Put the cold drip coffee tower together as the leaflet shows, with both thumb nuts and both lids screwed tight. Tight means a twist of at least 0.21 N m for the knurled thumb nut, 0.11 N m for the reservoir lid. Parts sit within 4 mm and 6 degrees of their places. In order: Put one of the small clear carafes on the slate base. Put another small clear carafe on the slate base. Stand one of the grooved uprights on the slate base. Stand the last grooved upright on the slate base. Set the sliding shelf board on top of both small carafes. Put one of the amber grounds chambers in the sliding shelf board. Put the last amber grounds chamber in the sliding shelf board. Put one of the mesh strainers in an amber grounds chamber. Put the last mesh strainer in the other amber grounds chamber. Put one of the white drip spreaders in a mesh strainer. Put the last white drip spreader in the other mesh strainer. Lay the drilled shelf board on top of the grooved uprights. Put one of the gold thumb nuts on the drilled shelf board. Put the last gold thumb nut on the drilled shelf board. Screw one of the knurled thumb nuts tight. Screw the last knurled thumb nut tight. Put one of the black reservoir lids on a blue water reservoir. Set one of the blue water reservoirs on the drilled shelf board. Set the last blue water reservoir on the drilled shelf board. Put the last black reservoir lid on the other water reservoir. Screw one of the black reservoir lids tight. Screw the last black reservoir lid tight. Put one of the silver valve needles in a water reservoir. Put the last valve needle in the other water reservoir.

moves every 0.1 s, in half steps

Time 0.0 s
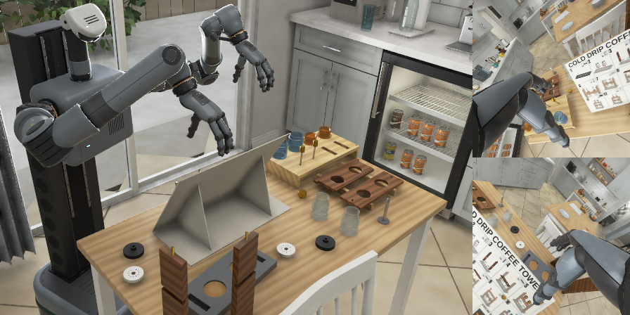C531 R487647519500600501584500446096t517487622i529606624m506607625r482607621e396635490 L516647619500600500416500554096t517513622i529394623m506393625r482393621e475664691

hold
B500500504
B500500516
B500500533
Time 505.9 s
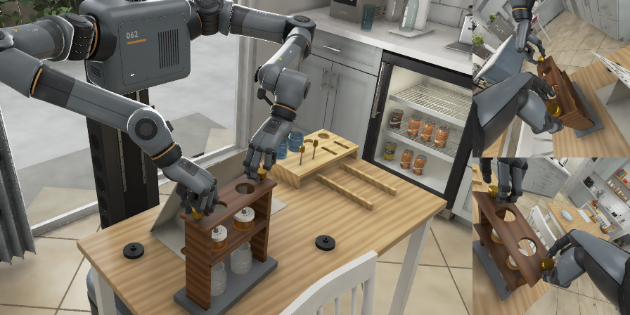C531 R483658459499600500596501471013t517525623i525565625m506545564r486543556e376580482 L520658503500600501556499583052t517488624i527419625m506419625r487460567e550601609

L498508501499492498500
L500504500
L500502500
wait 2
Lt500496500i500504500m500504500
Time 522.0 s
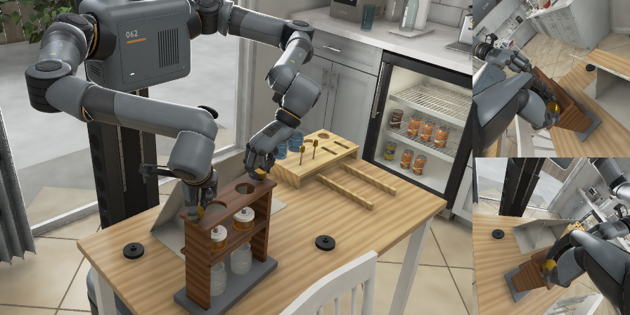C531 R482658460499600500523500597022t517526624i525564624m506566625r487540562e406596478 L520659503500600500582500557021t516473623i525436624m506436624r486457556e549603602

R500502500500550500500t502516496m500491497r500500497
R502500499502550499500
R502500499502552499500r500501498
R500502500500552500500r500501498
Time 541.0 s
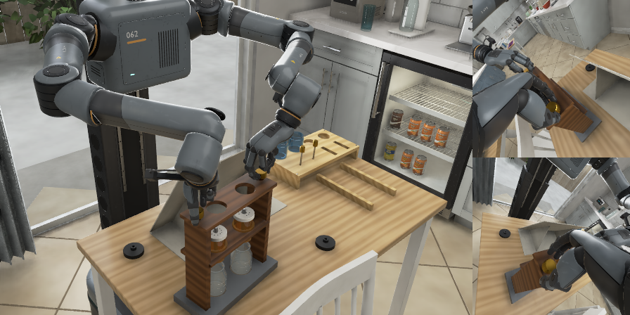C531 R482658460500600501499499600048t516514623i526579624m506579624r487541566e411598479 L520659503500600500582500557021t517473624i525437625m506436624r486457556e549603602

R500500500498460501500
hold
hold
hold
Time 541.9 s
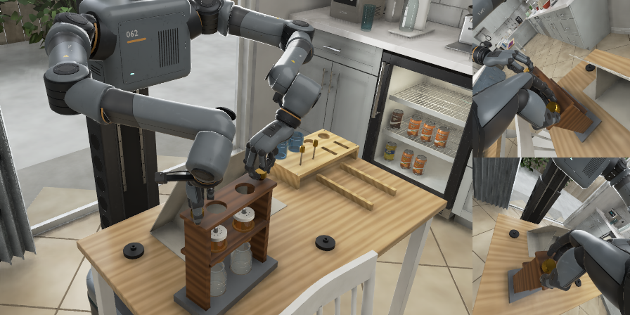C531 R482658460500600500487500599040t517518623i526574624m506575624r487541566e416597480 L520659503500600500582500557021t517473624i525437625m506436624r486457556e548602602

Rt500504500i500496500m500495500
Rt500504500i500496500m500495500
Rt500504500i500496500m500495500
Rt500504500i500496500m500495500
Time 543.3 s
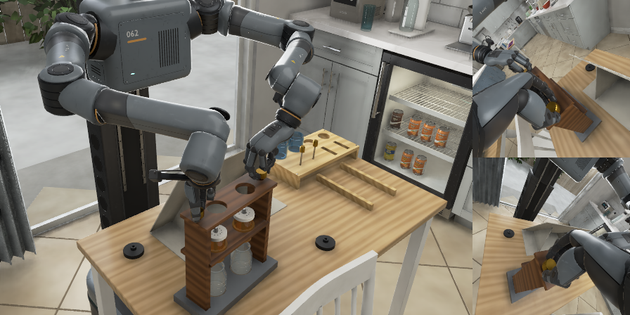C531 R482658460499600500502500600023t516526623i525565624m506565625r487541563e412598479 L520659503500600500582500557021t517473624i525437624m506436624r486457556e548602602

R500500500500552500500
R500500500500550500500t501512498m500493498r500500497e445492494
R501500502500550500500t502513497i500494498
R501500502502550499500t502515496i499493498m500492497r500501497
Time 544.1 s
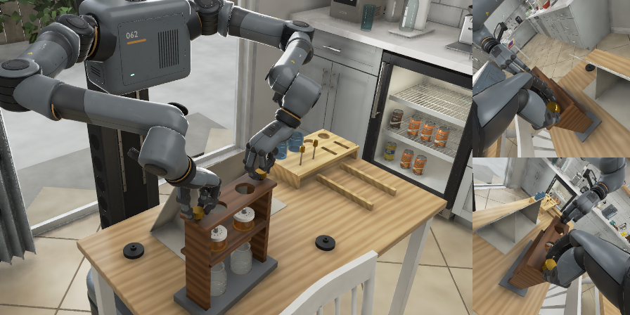C531 R482658460499600501571500571022t516526623i525565624m506565625r487542557e390595478 L520659503500600500582500557021t517473624i525437624m506436624r486457556e549603602

R503500501500550500500
R502500499500550500500
R500500500500550500500
R500500500500550500500
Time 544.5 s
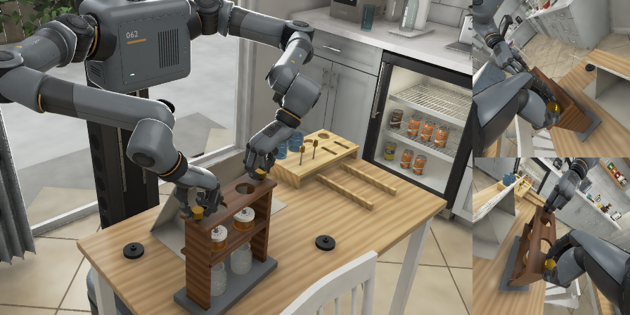C531 R483658460499600501592501540022t517526623i525565624m506565624r486542557e382591479 L520659503500600500582500557021t517473624i525437624m506436624r486457556e549603602

R500500500500550500500
R502500499500550500500e477474508
R502500499500550500500
R502500499500550500500
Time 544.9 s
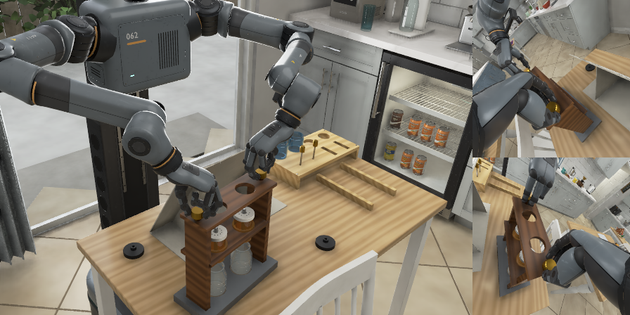C531 R483658460499600501600501504022t517526623i525565624m506565624r486542557e377586481 L520659503500600500582500557020t517473624i525437624m506436624r486457556e549603602

R502500499500550500500
R502500499499550498500
R502500499499550498500
R502500499500550500500
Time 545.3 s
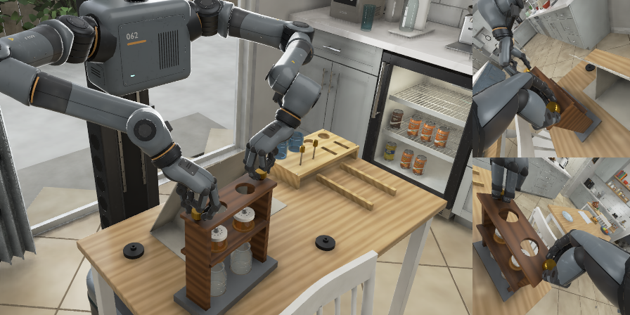C531 R483658460500600501595500467022t517526623i525565624m506565624r486542557e374587482 L520659503500600500582500557020t517473624i525437624m506436624r486457556e549603602

R502500499500552500500
R501500497500552500500
R501500497500552500500
R501500497498550501500
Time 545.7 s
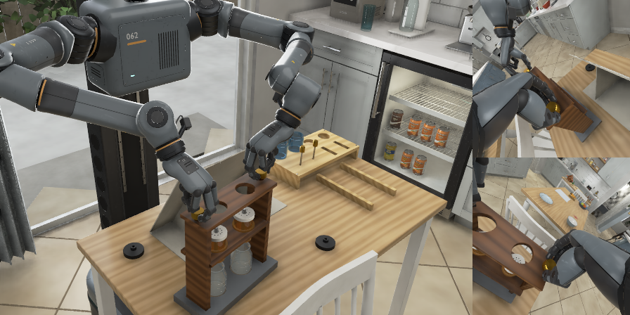C531 R484658460500600501575501434022t517526623i525565624m506565624r486542557e376590481 L520659503500600500582500557020t517473624i525437624m506436624r486457556e549603602

R500500500498550501500
R500500500500550500500
R499500498500550500500
R501500497501550502500
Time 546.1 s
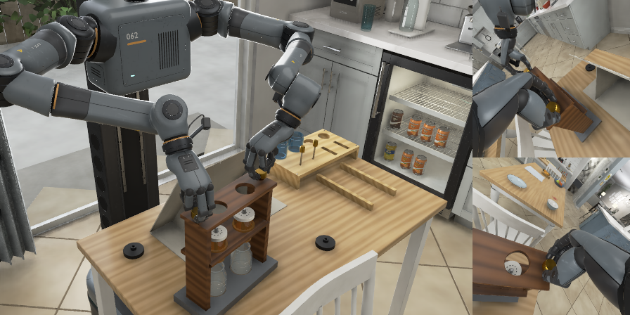C531 R483658459501600501546500411022t517526623i525565624m506565624r486542557e381594479 L520659503500600500582500557020t517473624i525437624m506436624r486457556e549603602

R502500499501550502500
R500500500500550500500e542508494
R499500498500550500500
R499500498501550502500
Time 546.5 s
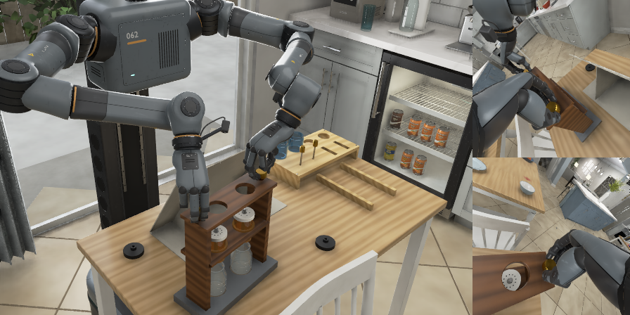C531 R484658459501600501510501400022t517526623i525564624m506565624r486542557e390596478 L520659503500600500582500557020t517473624i525437624m506436624r486457556e549603602

R498500501499550503500
R500500500498550501500
R499500498500546500500
R500500500501526502500
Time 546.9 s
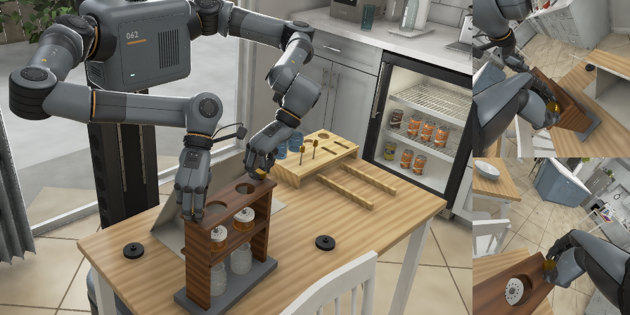C531 R483658459501600500474501404022t517526623i525564624m506565624r486542557e399600478 L520659503500600500582500557020t517473624i525437624m506436624r486457556e549603602

R500500500501508502500
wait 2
Rt501511498i500496499m500495498
Rt500503500i500499500m500498500
Rt500499500i500501500m500501500
Rt500499500i500502500m500502500
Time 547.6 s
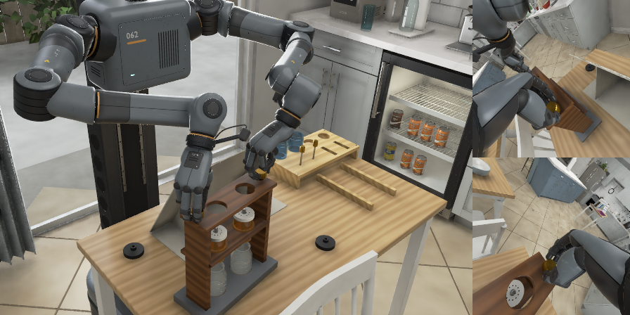C531 R483658459500600501470501405026t516524624i525566624m506566625r486542557e400600478 L520659503500600500582500557020t517473624i525437624m506436624r486457556e549603602

Rt500499500i500502500m500502500
Rt500498500i500503500m500503500
Rt500494500i501507500m500507500r500499502
Rt501489499i501511500m500512500r500499505
Rt501492500r500499505
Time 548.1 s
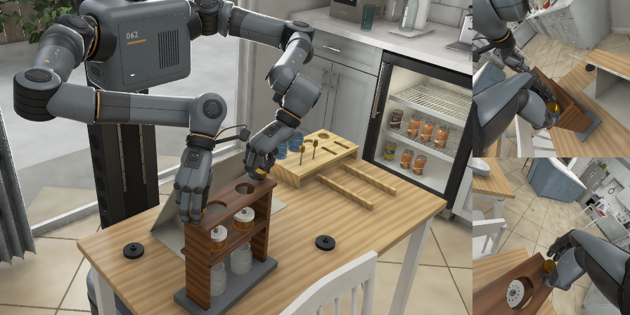C531 R483658459500600501470501405043t517516623i526575625m506576625r487541560e400600478 L520659503500600500582500557020t517473624i525437624m506436624r486457556e549603602

Rt500496500i501506500r500499506
Rr500499505
Rt500501500
R500500500500498500500r500500502 Lt502475492i499513496m500514494
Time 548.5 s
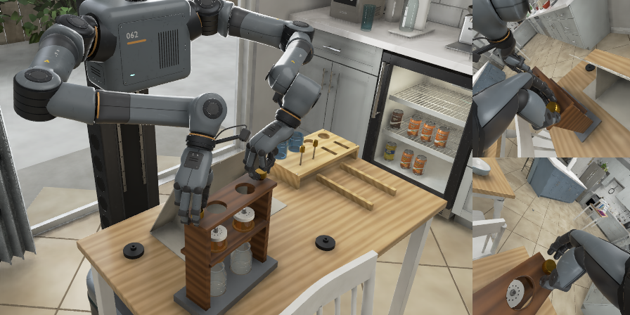C531 R483658459500600501470501404048t517514624i526579624m506579625r487540566e400600478 L520659503500600500582500557020t517473624i525437624m506436624r486457556e549603602

R500500500500488500500
R500500500500474500500e478486499
R500500500500458500500
R500500500499446498500
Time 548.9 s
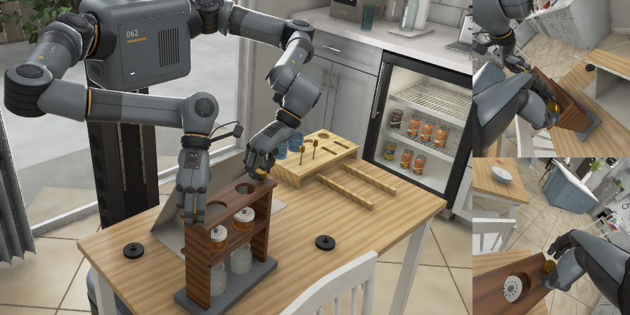C531 R484658459500600501494501400048t517515624i526579624m506579625r487540566e396598478 L520659503500600500582500557021t517473624i525437624m506436624r486457556e548602602

R499502503499440498500
R499500503500438500500
R500500500502438499500e451478505
R500500500501438497500
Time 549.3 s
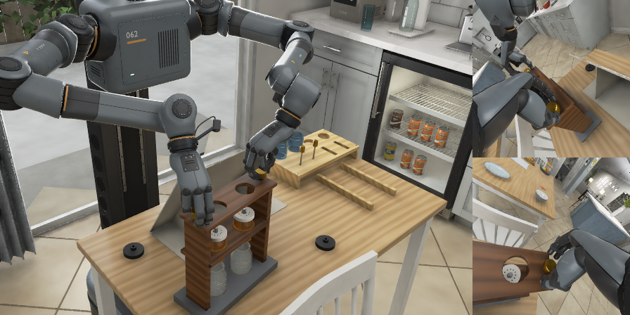C531 R484659459500600501539501408048t517515624i526579624m506579625r487540566e385595479 L520659503500600500582500557021t517473624i525437624m506436624r486457556e549603602

R500498500501438497500
R500498500500438500500
R501498502500438500500
R499498503501440497500e475474509
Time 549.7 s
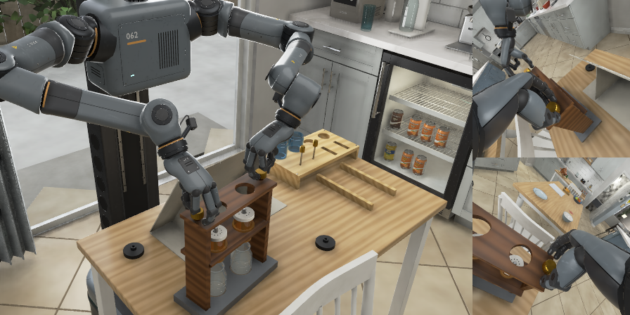C531 R484658460499600500576501435048t517515624i526579624m506579625r487540566e376591481 L520659503500600500582500557021t517473624i525437624m506436624r486457556e549603602

R499498503501438497500
R498498501502438499500
R500500500502438499500
R499500498500440500500
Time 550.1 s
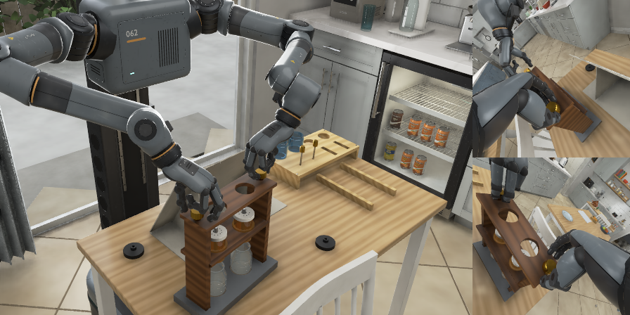C531 R483658460500600501597501476048t517515624i526579624m506579625r487540566e374586481 L520659503500600500582500557021t517473624i525437624m506436624r486457556e548602602

R499500498500440500500
R500498500500438500500
R499498503500438500500
R499500503500438500500
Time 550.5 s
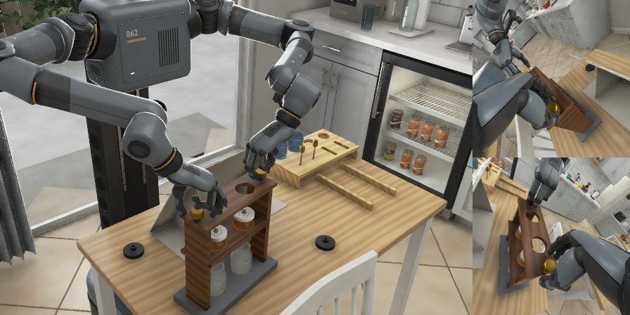C531 R483658460500600500598500521048t517515624i526579624m506579625r487540566e378586480 L520659503500600500582500557021t517473624i525437624m506436624r486457556e548602602

R499500503500436500500
R499500503500436500500
R499500503501438502500
R498500501501438502500
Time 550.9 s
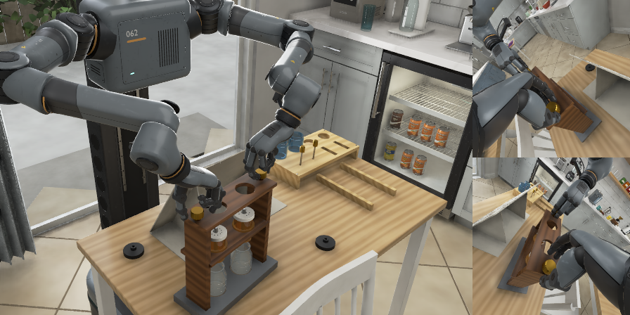C531 R483658460500600500578500563048t517515624i526579624m506579625r487540566e386592478 L520659503500600500582500557021t517473624i525437624m506436624r486457556e548602602

R500500500501436502500
R499502498500438500500e564512496
R499500498500438500500 Le500502500
R497500499500438500500
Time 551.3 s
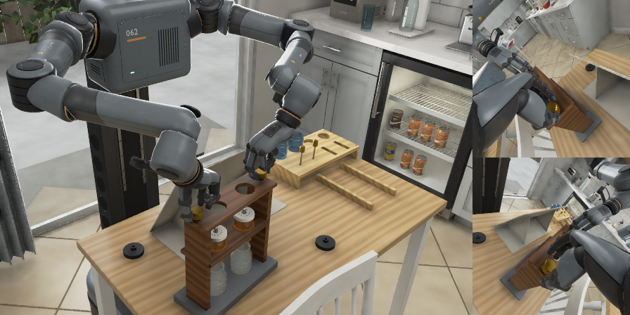C531 R482658460500600501540499591048t517515624i526579624m506579625r487540566e399595478 L520659503500600500582500557021t517473624i525437624m506436624r486457556e548602602

R498502501499438503500e565508505
R499498498499438503500
R500500500499440503500
R500502500498446501500
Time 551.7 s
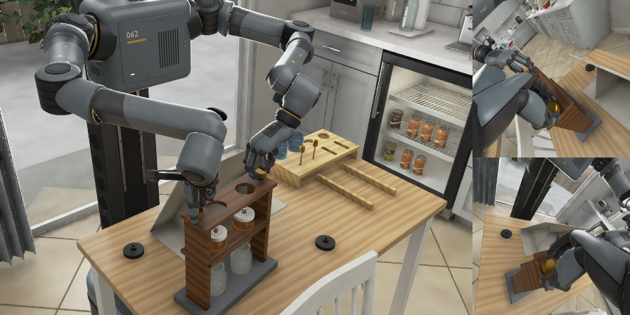C531 R482658460500600501497499600048t517515624i526579624m506579625r487540566e412597479 L520659503500600500582500557021t517473624i525437624m506436624r486457556e549603602

R499500498498466501500
hold
hold
hold
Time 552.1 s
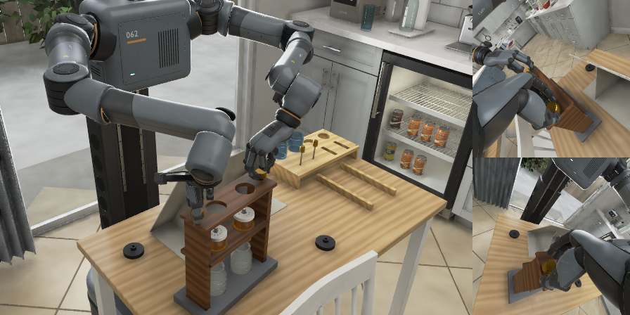C531 R482658460500600500487500599048t517515624i526579624m506579625r487540566e416597480 L520659503500600500582500557021t517473624i525437624m506436624r486457556e549603602

hold
R500500500500500500500t500503500i500497500m500496500
Rt500505500i500495500m500495500
Rt500505500m500495500
Rt500504500i500496500m500495500
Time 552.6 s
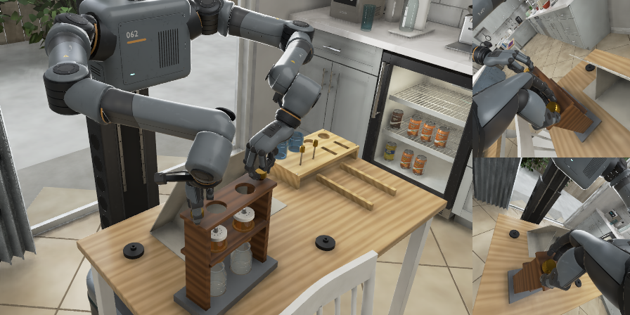C531 R482658460500600500487500599040t517519624i526575624m506575625r487540566e416597480 L520659503500600500582500557021t517473624i525437624m506436624r486457556e549603602

Rt500504500i500496500m500495500
Rt500504500i500496500m500495500
Rt500504500i500496500m500495500
Rt500504500i500496500m500495500
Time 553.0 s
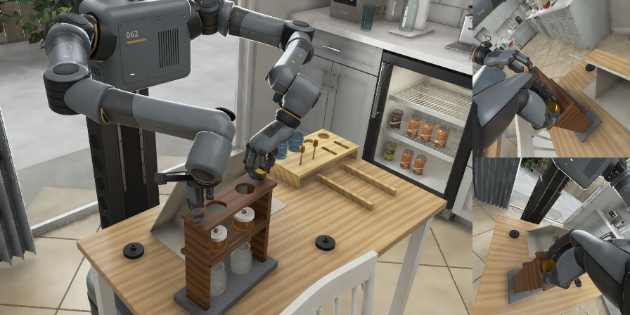C531 R482658460500600500487500599030t517523624i526570624m506569625r487540566e416597480 L520659503500600500582500557021t517473624i525437624m506436624r486457556e549603602

Rt500504500i500496500m500495500
Rt500499500i500496500m500495500
R501500502500504500500t500499500i500496500m500499500
R501500502500522500500i500496500e483494495 Lt501475492
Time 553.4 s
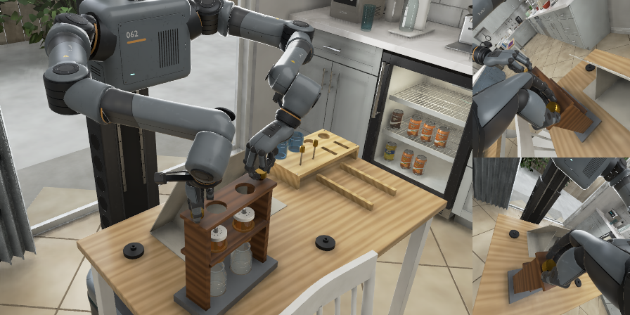C531 R482658460500600500488500599026t517523624i525565624m506565625r487540566e415597480 L520659503500600500582500557021t517473624i525437624m506436624r486457556e549603602

R500500500500542500500i500496500
R500500500500550500500t500503499i500500499m500497499
R500500500500550500500t501510498i500498499m500494498r500500499
R503500501500550500500t501515497i500496499m500491497r500500497
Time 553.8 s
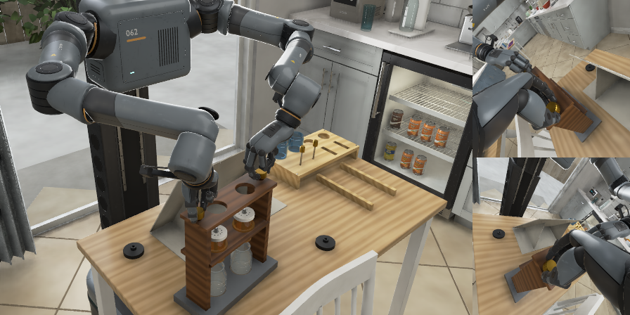C531 R482658460499600500521500598024t517524623i525564624m506565625r487540566e407597478 L520659503500600500582500557021t517473624i525437624m506436624r486457556e548602602

R503498501500550500500t501516496i499493498m500490496e449488495
R500498500499550498500t501513497i500495499m500491497r500500497
R500498500499550498500t501511498m500492497r500500497
R500500500502550499500t501510498i500496499m500493497
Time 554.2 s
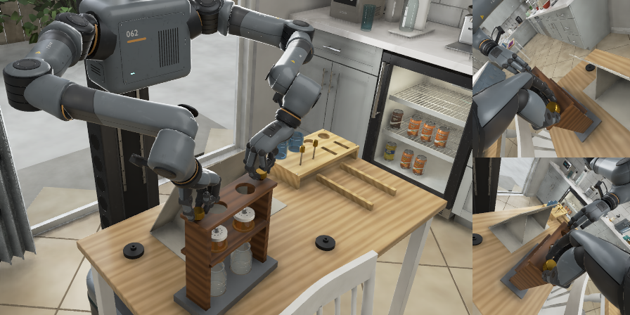C531 R482658460499600500556501583022t517525623i525563624m506565625r487540562e396595478 L520659503500600500582500557021t517473624i525437624m506436624r486457556e548602602

R500500500502550499500t501512498m500492497r500500497
R502500499500550500500t501510498m500493497e455480503
R502500499500550500500t501511497m500492497r500501497
R502498499499550498500t501513497i500495499
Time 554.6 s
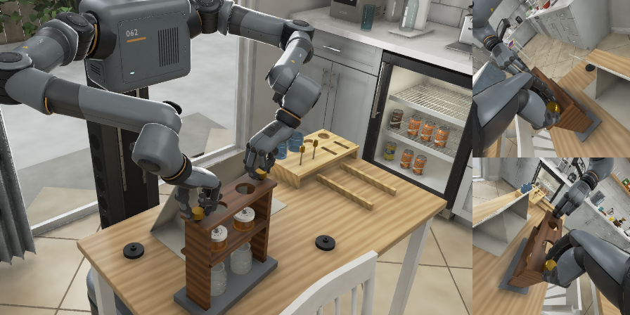C531 R483658460499600501583500556022t517525624i525563624m506565625r487541559e386591478 L520659503500600500582500557021t517473624i525437624m506436624r486457556e548602602

R502500499499550498500t501511497i500496499r500501498
R501500497500550500500t501510498m500493497r500501498
R499500498498550501500
R499500498498550501500r500501499
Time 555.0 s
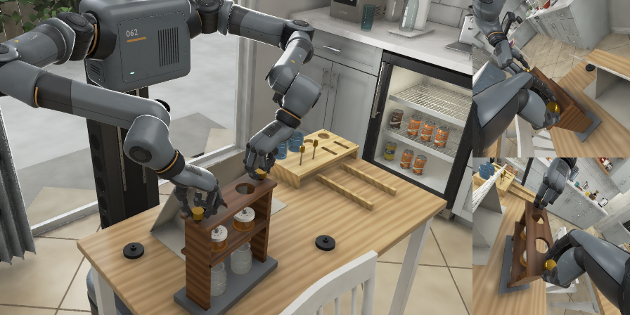C531 R483658460499600501597501522022t517525623i525563624m506565625r487542556e379587480 L520659503500600500582500557021t517473624i525437624m506436624r486457556e548602602

R499500498500550500500t501512497i500495498m500492497e481478507
R499500498500550500500t501513497i500494498m500491497
R499500498500550500500t501515496
R499500498500550500500
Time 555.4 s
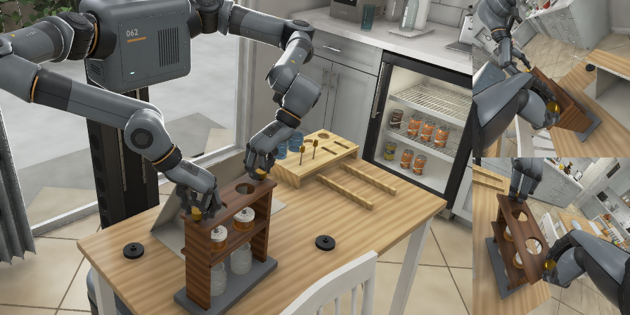C531 R483658460499600501599501485022t517526623i525563624m506565625r486543556e375584481 L520659503500600500582500557021t517473624i525437624m506436624r486457556e548602602

R499500498500550500500m500491496
R499500498500552500500
R501498497498550501500
R501498497498550501500
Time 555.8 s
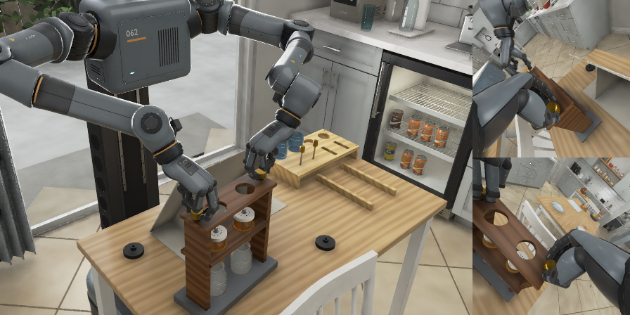C531 R483658460499600501587501450022t517526623i525563624m506564625r486543556e375587481 L520659503500600500582500557021t517473624i525437624m506436624r486457556e548602602

R501498497499550498500e511510496
R499500498499552498500
R499500498500552500500
R499500498501550502500
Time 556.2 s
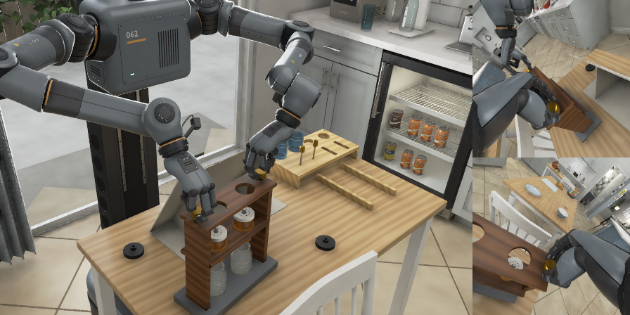C531 R484659460501600501562500421022t517526623i525563624m506564625r486543556e378590480 L520659503500600500582500557021t517473624i525437624m506436624r486457556e548603602

R499498498501550502500
R499498498498550501500t500512497m500492497
R499500498498550501500t500511498i500496499m500493498e540508492
R499500498501550502500t500510498
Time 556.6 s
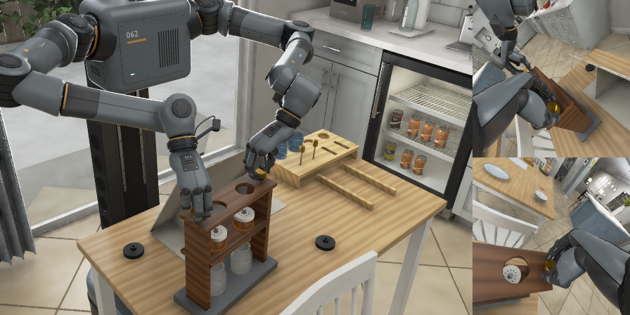C531 R484659459501600500528500404022t517525623i525563624m506564625r486543556e386593478 L520659503500600500582500557021t517473624i525437624m506436624r486457556e549603602

R500500500501550502500t500511498
R500500500500550500500i500497499
R498498501500548500500
R498498501501550502500
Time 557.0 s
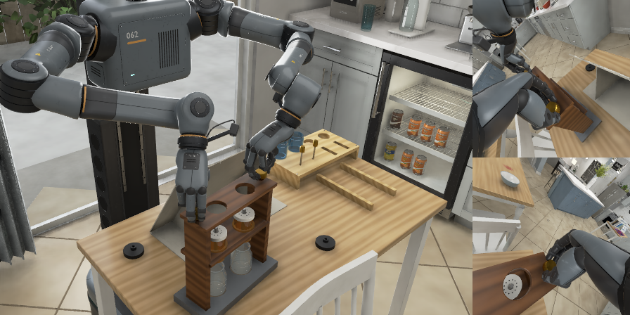C531 R483658459501600501491501400022t517525624i525563624m506564625r486543556e394596478 L520659503500600500582500557021t516473624i525437624m506436624r486457556e549603602

R498500501499546503500
R500500500499526503500
R500500500500508500500
hold
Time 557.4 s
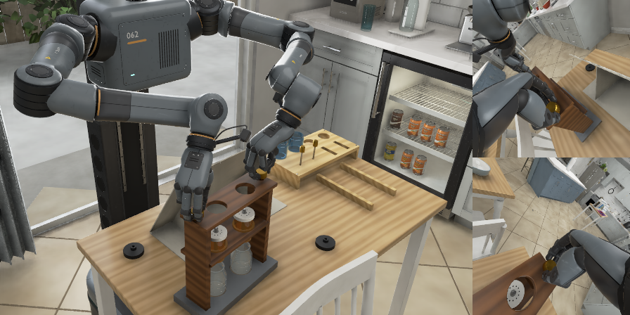C531 R483658459500600500470500405022t516525624i525563624m506564625r486543556e400598478 L520659503500600500582500557021t516473624i525437624m506436624r486457556e549603602

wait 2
Rt500506499i500498500m500496499
Rt500501500i500499500m500499500
Rt500499500i500501500m500501500
Rt500499500i500502500m500502500
Rt500498500i500503500m500502500
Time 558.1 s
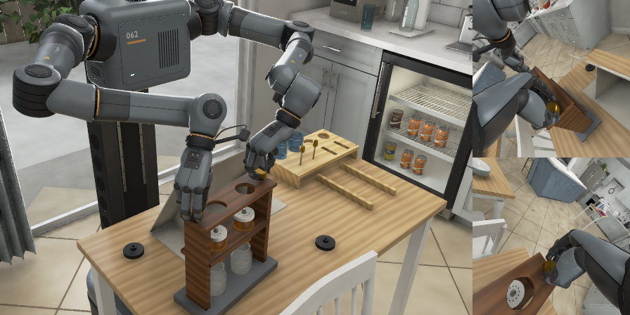C531 R483658459500600500470501405026t516523624i525565624m506566625r486543556e400598478 L520659503500600500582500557021t516473624i525437624m506436624r486457556e549603602

Rt500497500i500503500m500503500
Rt500493499i501509500m500509499r500499503
Rt500491499i501512500m500512499r500498506 Lt503475492
Rt500494500r500497507
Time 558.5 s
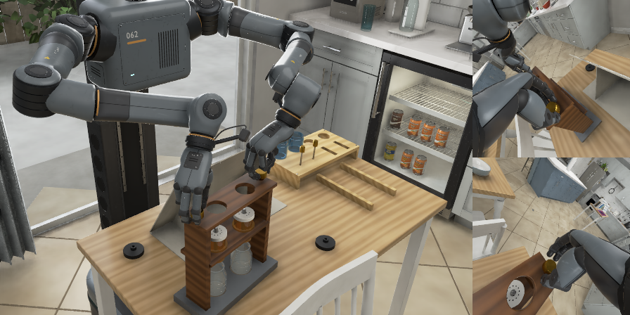C531 R483659459500600501470501405044t516515623i526575624m506576625r487541560e400598478 L520659503500600500582500557021t517473624i525437624m506436624r486457556e549603602

Ri501506500r500499506
Rr500500505
hold
R500498500500496500500e496490499
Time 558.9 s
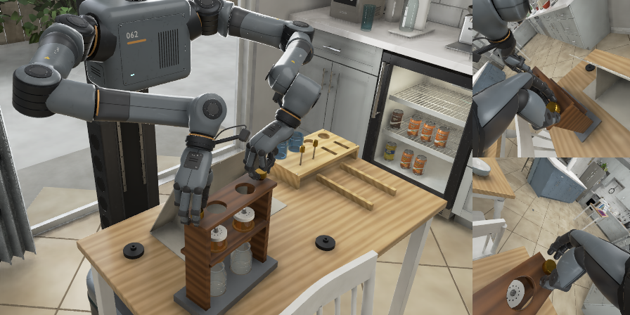C531 R483659459500600501471501404049t516514624i526579624m506579624r487540566e400598478 L520659503500600500582500557021t517473624i525437624m506436624r486457556e549603602

R500498500500484500500t501501500
R500500500500470500500
R499502503500454500500
R501500502500442500500
